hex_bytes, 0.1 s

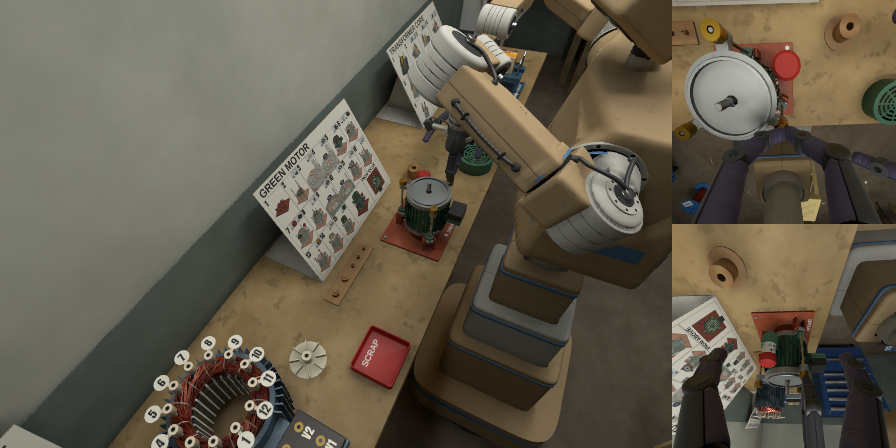R 256 681 844, -30 84 -45, 83 0 -56, 126, tips 0 -75 146, 0 74 147. L 236 683 738, 0 100 1, 49 -1 87, 0, tips 0 7 145, 0 -4 143. Base. Camera 862, -7 76 65, 100 9 0

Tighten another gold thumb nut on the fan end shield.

80080080080080080001380080080080080080080180380580D7FD971FFF800800800800800800800800800
